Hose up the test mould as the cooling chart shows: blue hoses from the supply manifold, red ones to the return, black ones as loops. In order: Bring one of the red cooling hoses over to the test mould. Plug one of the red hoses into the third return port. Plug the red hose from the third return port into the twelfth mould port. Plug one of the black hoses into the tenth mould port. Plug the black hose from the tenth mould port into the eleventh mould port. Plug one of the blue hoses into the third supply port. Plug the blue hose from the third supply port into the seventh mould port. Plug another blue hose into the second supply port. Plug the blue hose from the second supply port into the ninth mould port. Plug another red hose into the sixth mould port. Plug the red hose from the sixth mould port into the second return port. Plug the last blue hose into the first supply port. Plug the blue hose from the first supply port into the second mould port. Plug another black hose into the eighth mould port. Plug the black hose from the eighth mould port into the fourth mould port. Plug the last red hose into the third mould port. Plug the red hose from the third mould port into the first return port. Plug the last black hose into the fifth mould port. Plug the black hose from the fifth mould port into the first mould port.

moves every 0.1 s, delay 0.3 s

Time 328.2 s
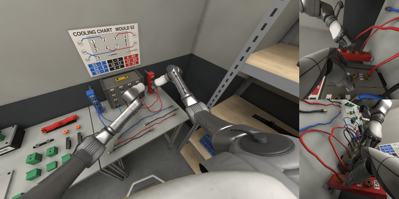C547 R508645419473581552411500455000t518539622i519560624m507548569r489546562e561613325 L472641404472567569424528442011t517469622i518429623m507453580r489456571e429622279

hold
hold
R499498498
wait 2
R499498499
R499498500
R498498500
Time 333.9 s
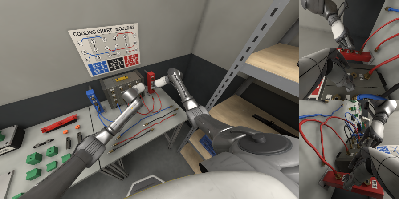C547 R506646421468571563410498456010t517532622i518570624m507547580r489544571e561617321 L472641404472567569424528442011t517469622i518429623m507453580r489456571e429622279

R500504498505500503500
R500503498504500502500
hold
hold
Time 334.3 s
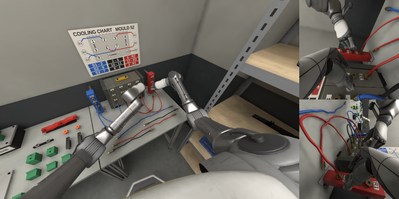C547 R506649421465565567410498456011t517532622i518570624m507547580r489544571e562620318 L472641404472567569424528442011t517469622i518429623m507453580r489456571e429622279

hold
hold
hold
R498498498
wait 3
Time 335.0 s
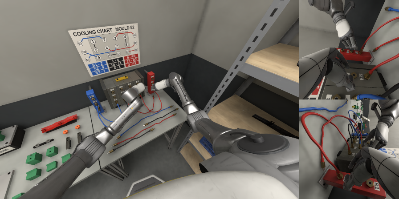C547 R506649421465563569410498456011t517532622i518570624m507547580r489544571e562621317 L472641404472567569424528442011t517469622i518429623m507453580r489456571e429622279

R498499495499502500500
R495499491498505499500
R492499487497509498500
R491499485496511498500
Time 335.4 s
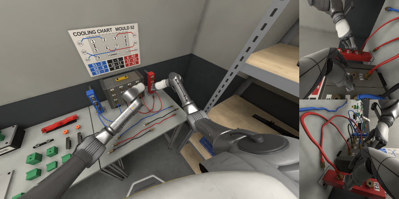C547 R506649421465563569410498456011t517532622i518570624m507547580r489544571e562622317 L472641404472567569424528442011t517469622i518429623m507453580r489456571e429622279

R491500484496512498500
R491503485496512499500
R492507488496512499500
R493510491496512500500
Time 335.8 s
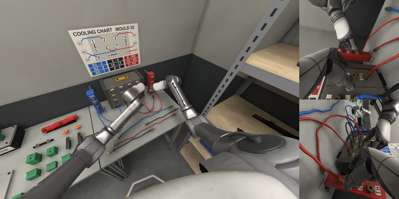C547 R504650416475568569405498468011t517532622i518570624m507547580r489544571e561626312 L472641404472567569424528442011t517469622i518429623m507453580r489456571e429622279

R494513493496513500500
R494516493496512500500
R494516494497511500500
R496517495497510500500
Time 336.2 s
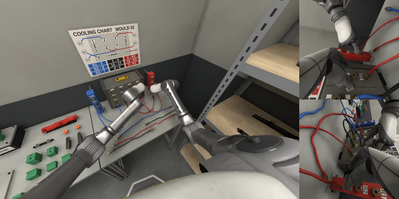C547 R501653412487572568401497484011t517532622i518570624m507547580r489544571e556632305 L472641404472567569424528442011t517469622i518429623m507453580r489456571e429622279

R498518497498507500500e499502496
R499519499499504500500
R501519501500502500500
R500519502
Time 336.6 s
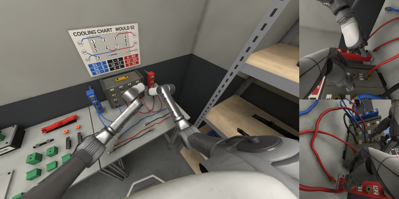C547 R500661411497576565400497500011t517532622i518570624m507547580r489544571e551635300 L472641404472567569424528442011t517469622i518429623m507453580r489456571e429622279

R502517504
R504515505
R507510506
R508506507
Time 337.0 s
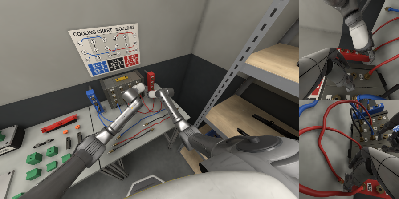C547 R500669412499576565400497502011t517532622i518570624m507547580r489544571e551636300 L472642404472567569424528442011t517469622i518429623m507453580r489456571e429622279

R507503506
R505502504
hold
R500499500
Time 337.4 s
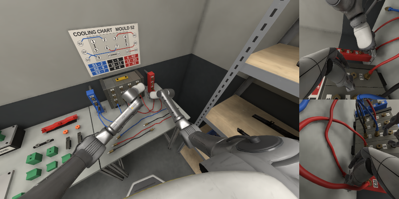C547 R503674415499576565400497502011t517532622i518570624m507547580r489544571e552634302 L472642404472567569424528442011t517469622i518429623m507453580r489456571e429622279

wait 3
R500500498
R500502498
R500504498
R500505498
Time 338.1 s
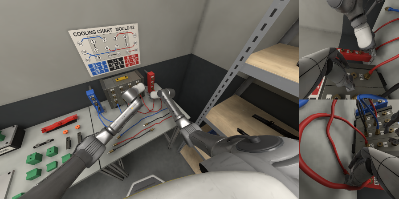C547 R504675416499576565400497502011t517532622i518570624m507547580r489544571e553633303 L472642404472567569424528442011t517469622i518429623m507453580r489456571e429622279

R500504498
R499502498
R499501498
R499501498
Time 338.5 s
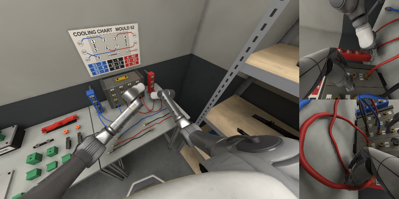C547 R504676416499576565400497502011t517532622i518570624m507547580r489544571e553634303 L472642404472567569424528442011t517469622i518429623m507453580r489456571e429622279

R500501498
R500501498
R499499499
Ri500499500
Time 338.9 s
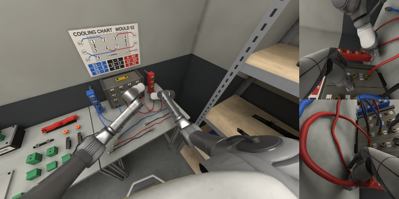C547 R504678416499576565400497502011t517532622i518570624m507547580r489544571e553634303 L472641404472567569424528442011t517469622i518429623m507453580r489456571e429622279

hold
R500499498
hold
hold
Rt500501500i500499499
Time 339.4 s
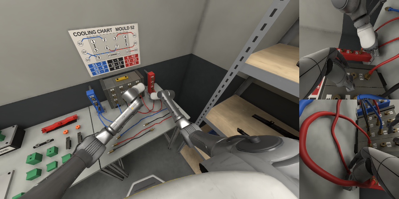C547 R504678416499576565400497502011t517532622i518570624m507547580r489544571e553634303 L472642404472567569424528442011t517469622i518429623m507453580r489456571e429622279

Rt501504500i501495500
Rt501505500
Ri501495500
R500500499t501505500i501495500
Rt501505500i501495500
Rt501505500i500495500
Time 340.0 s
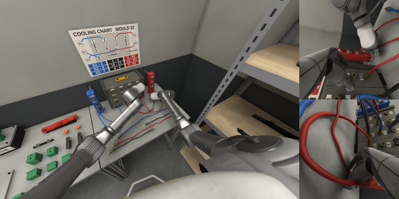C547 R504678416499576565400497502006t517535622i518567624m507547580r489544571e553634303 L472641404472567569424528442011t517469622i518429623m507453580r489456571e429622279

Rt500500501i500494500
R500501499t500503499i500496498
Rt501507497i502493496m500500497r500500497
Rt501512495i502490494
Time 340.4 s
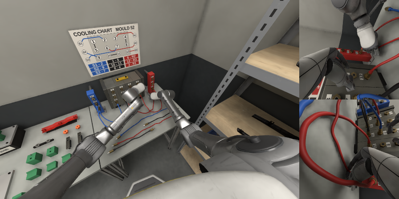C547 R504678416499576565400496502000t518540622i519563624m507547580r489544571e553634303 L472641404472567569424528442011t517469622i518429623m507453580r489456571e429622279

Rt501512496i502489495m500500496r500500497
Rt501511496m500500497r500500497
Rt501511496m500500497r500500497
R499498497t501511496m500500497r500500497
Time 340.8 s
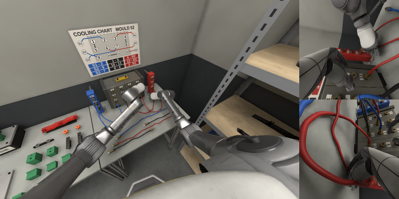C547 R504678416499576565400496502000t518540622i519562623m507547577r489544569e553634303 L472642404472567569424528442011t517469622i518429623m507453580r489456571e429622279

R497495495t501511496m500500497r500501497
R495490493t501511496m500500497r500501497
R494485491t501507498i501493497m500500497r500501497
R493482490500498500500t501505498i501495498m500501497r500501498
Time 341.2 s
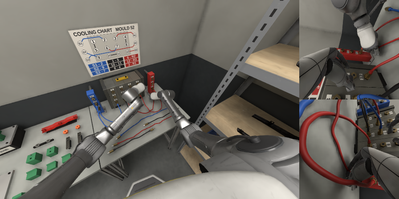C547 R504678415499576565400497502000t518540622i519562624m507547574r489544565e553634303 L472642404472567569424528442011t517469622i518429623m507453580r489456571e429622279

R494482491500497500500r500501499
R495482493500496500500m500501499
R495483494500495499500
R496482495500494499500
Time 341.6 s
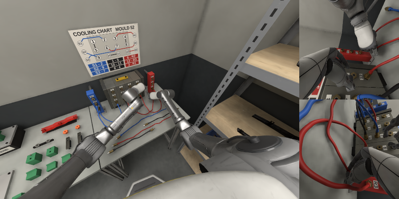C547 R502673412498576565400497501000t518540623i519562624m507547570r489545562e553635300 L472641404472567569424528442011t517469622i518429623m507453580r489456571e429622279

R498481496500494499500m500500501
R500481497500493500500t501506498i501494497
R501480498500492500500
R503481500500492500500e506490514
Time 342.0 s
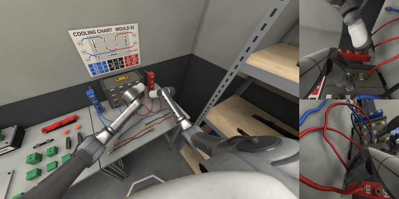C547 R500666410495576565400498495000t518540622i519562624m507548569r489546561e556635301 L472642404472567569424528442011t517469622i518429623m507453580r489456571e429622279

R504481501500491499500t501508498i501493497m500501499r500501500
R504481501500491499500t501508497r500501499
R504480501500490499500t501507497
R506483502500490500500t501505498i501494497m500500499
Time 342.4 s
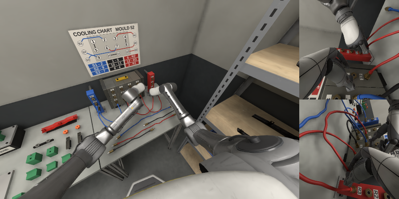C547 R500659410488576564401498484000t518540622i519562624m507548570r489546561e559632305 L472641404472567569424528442011t517469622i518429623m507453580r489456571e429622279

R507484505499490500500t501506498i501493497
R508487508499491500500t501508497i501492496
R509489510500491500500t501509497i502491496
R509492510500491500500t500507498i501493497
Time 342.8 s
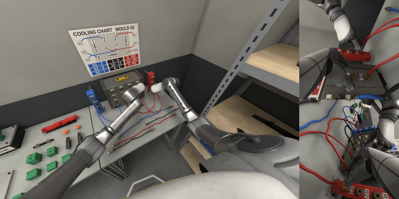C547 R502652411481576563404499471000t518540622i519562624m507549568r489547560e564627310 L472641404472567569424528442011t517469622i518429623m507453580r489456571e429622279

R509492509500492500500t501506498i501494497
R507494506500494500500m500500501r500500501
R506494504500495500500
R503496502
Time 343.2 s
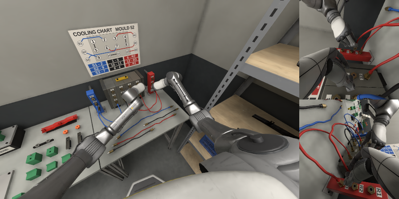C547 R506648415473576559409499459000t518540622i519562624m507549568r489547560e566620318 L472642404472567569424528442011t517469622i518429623m507453580r489456571e429622279

Rr500499501
hold
hold
hold
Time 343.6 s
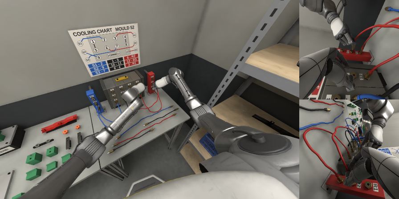C547 R508646417468576557412499452000t518540623i519562624m507549569r489547561e566615322 L472641404472567569424528442011t517469622i518429623m507453580r489456571e428622279

hold
hold
R500499498
hold
R500499498
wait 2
R499498500500501499500
R498497502500502499500
R497496503500502500500
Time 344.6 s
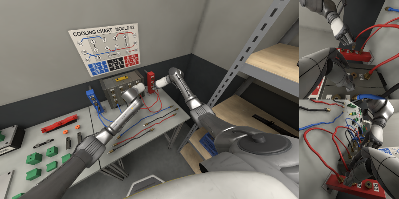C547 R509646417468576557412499452000t518540623i519562624m507549569r489546562e567615321 L472641404472567569424528442011t517469622i518429623m507453580r489456571e429622279

R497496503500502500500
R498497501
hold
hold
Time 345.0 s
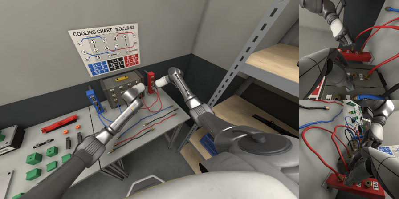C547 R508646418470576557411499454000t518540623i519562624m507549569r489546562e566615322 L472641404472567569424528442011t517469622i518429623m507453580r489456571e429622279

hold
R499498499
R499498500
hold
R499498500
R499498500
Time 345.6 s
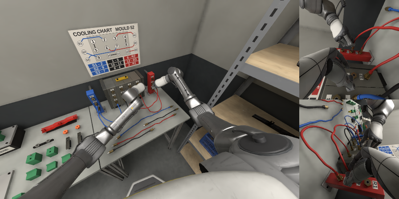C547 R508645419471576558411500455000t518540623i519562624m507549569r489546562e565615322 L472641404472567569424528442011t517469622i518429623m507453580r489456571e429622279

R498498500
hold
R499499499
R499499500
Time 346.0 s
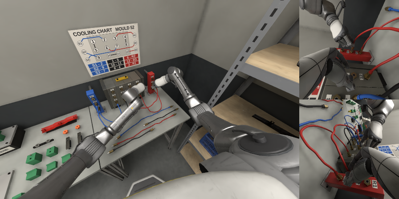C547 R508645420471576558411500455000t518540623i519562624m507549569r489546562e565614323 L472641404472567569424528442011t517469622i518429623m507453580r489456571e429622279

R498498500
R497498500
R498498501
R498499501
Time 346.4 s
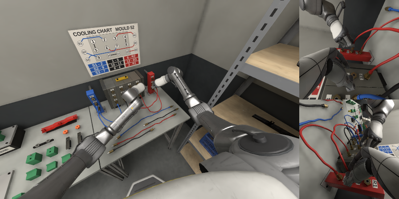C547 R507645420471576558411500455000t518540623i519562624m507549569r489546562e565614324 L472641404472567569424528442011t517469622i518429623m507453580r489456571e429622279

R498499501i501493497r500500499
R499498498t501508497i502492496r500501499
Rt501508497m500500499
Rt501508497r500501499
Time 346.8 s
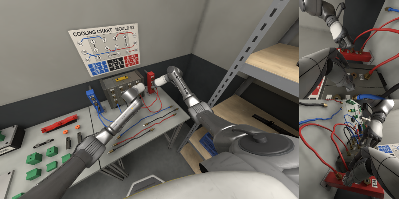C547 R507645421471576558411500455000t518540622i519562624m507549569r489546562e564613324 L472641404472567569424528442011t517469622i518429623m507453580r489456571e428622279

Rt501508497
hold
hold
Rt500505499i500494498
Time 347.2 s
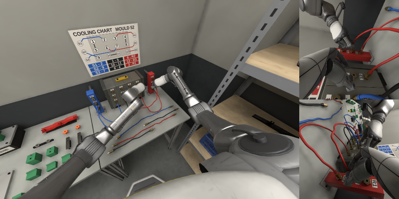C547 R507645421471576558411500455000t518540622i520562624m507549568r489547561e564613324 L472642404472567569424528442011t517469622i518429623m507453580r489456571e429622279

R498499499m500500501
R498499500r500499501
R498498501t500506498i501494497
R498498502t501507497i502493496
Rt501509497i502492496
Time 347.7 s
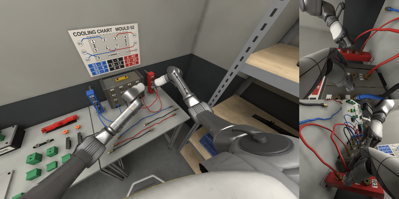C547 R507645421471576558411500455000t518540623i519562624m507549568r489547560e564613324 L472641404472567569424528442011t517469622i518429623m507453580r489456571e428622279

R497499501t501510497i502491496m500500499r500501499
R497499501t501511496i501490495
R497499502t501512496i501489495
R497498502t501512496
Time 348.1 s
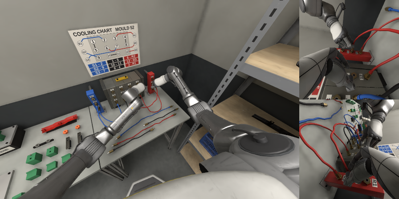C547 R507645422471576558411500455000t518540622i520562624m507549569r489546561e563612325 L472641404472567569424528442011t517469622i518429623m507453580r489456571e428622279

Rt501512496
R498499501t501512496
R497499502t501511496
Rt501511496
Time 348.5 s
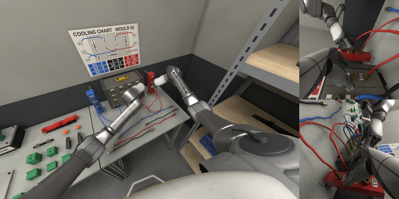C547 R506645422471576558411500455000t518540623i519562624m507549568r489547560e563612325 L472641404472567569424528442011t517469622i518429623m507453580r489456571e428622279

R499499499t501511496
Rt501511496
Rt501511496
Rt501511496
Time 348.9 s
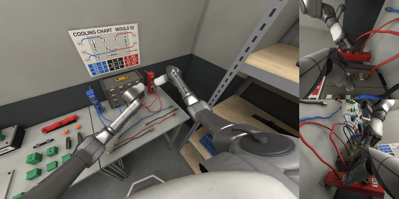C547 R506645423471576558411500455000t518541623i519562624m507549568r489547560e562612326 L472641404472567569424528442011t517469622i518429623m507453580r489456571e428622279

Rt501511496
Rt501511496
Rt501511495
Rt501511496
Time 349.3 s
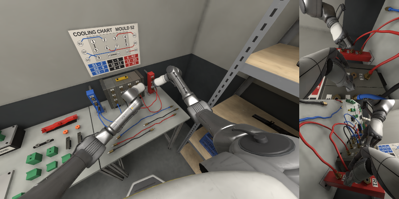C547 R506645422471576558411500455000t518541623i519562624m507549568r489547560e563612325 L472641404472567569424528442011t517469622i518429623m507453580r489456571e428622279

R499498498t501509496i502491496m500500502r500499502
R500498497t500502498i501498498m500499506r500497506
R500500497t499496500i499504500m500497509r500498507
R500501497t499494500i499505500m500498509r500499506
R499501497t499494500i499505500m500499504r500499506
R499500498t500497500i500502500m500500502
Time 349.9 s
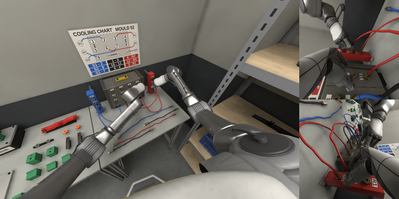C547 R506645422471576558411500455000t518540622i519562624m507548570r489545563e563612325 L472642404472567569424528442011t517469622i518429623m507453580r489456571e429622279

Rm500501502
hold
R499499498
hold
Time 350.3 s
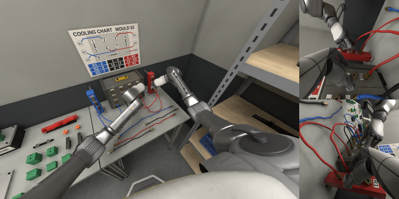C547 R506646422471576558411500455006t517534622i518567623m507546578r489543571e563613325 L472641404472567569424528442011t517469622i518429623m507453580r489456571e429622279

Rt500501500
hold
Ri500499500
Rt500504500i500496500
R499499499t501505500i500495500
Rt501505500i501495500
Rt500501500i501495500
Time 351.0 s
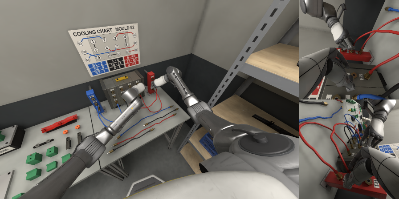C547 R506646422471576558411500455006t517535622i519567624m507547580r489543571e563613325 L472641404472567569424528442011t517469622i518429623m507453580r489456571e429622279

Rt500502499i500498499
Rt501506498i501495497m500500498r500500498
Rt501511496i501491495m500500496r500500497
Rt501511496r500500497
Rt501511496i502490495m500500497r500500497
Rt501511496m500500497r500500497
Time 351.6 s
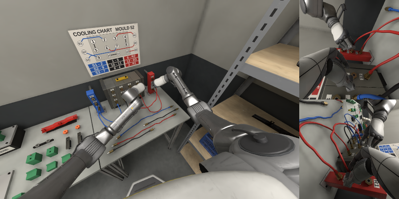C547 R506647422471576558411500455000t518539622i519562624m507547579r489543571e563612325 L472641404472567569424528442011t517469622i518429623m507453580r489456571e429622279

Rt501512496i502489495m500500497r500500497
Rt502519492i503482490m500500497r500500497
R498498499t502523489i504478487m500500497r500501497
R498498500t502524489i504478486m500500497r500501497
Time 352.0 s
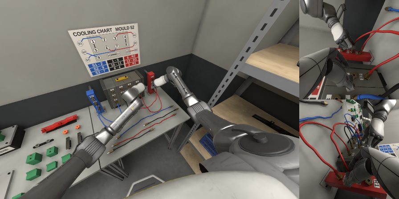C547 R506647422471576558411500455000t518540622i519562623m507547574r489543566e563612325 L472641404472567569424528442011t517469622i518429623m507453580r489456571e429622279

R497498501t503524489m500500497
R497498501t503524489m500501498r500501498
R497498501t503523489m500501498
R496498502t503523489m500501499r500501499
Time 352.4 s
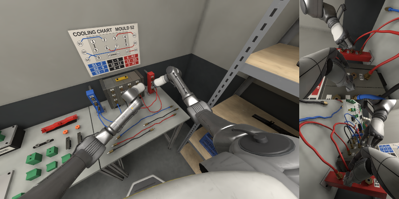C547 R506647422471576558411500455000t518540622i520561623m507547570r489544563e562612325 L472641404472567569424528442011t517469622i518429623m507453580r489456571e428622279

R496498503t503523489m500501499r500502499
R495498503t503523489i504479487
R495498503t503523490
R495498504t503523490
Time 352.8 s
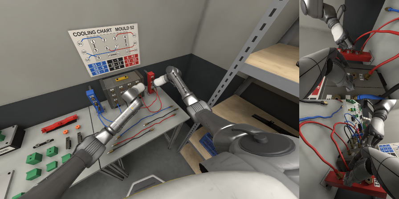C547 R505647423471577557411500455000t518540621i520561623m507548568r489545561e562612326 L472641404472567569424528442011t517469622i518429623m507453580r489456571e428622279

R495497505t502523490
R494497505t502524490
R494497505t502524490
R495497504t502524490
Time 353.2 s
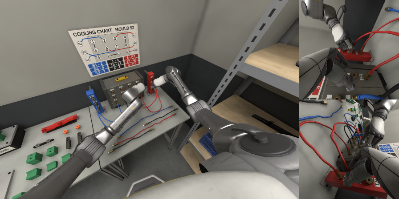C547 R505647423471577557411500455000t518540621i519561622m507549568r489547560e561611327 L472641404472567569424528442011t517469622i518429623m507453580r489456571e428622280

Rt502524490
Rt502524490
Rt502524490
Rt502524490
